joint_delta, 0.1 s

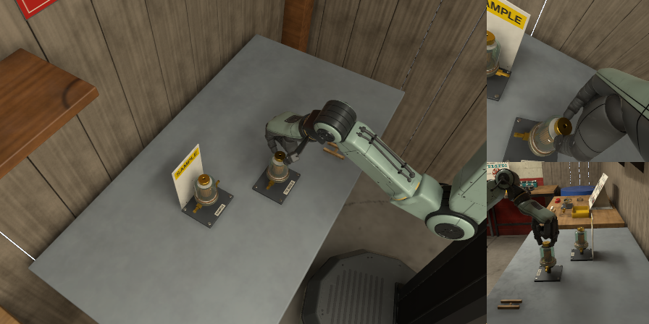R joints 10 -6 130 -16 -91 22, 483 -107 143, 0 0 -100, 80 -60 0, 17, tips 19 30 149, 21 79 150, 9 54 85, -13 51 74. Torso joints 766. Camera 414 503 974, 16 -55 -82, -96 -27 0

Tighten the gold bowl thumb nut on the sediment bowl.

R500501500500499500501t491500500i509500500m500500500r500500500
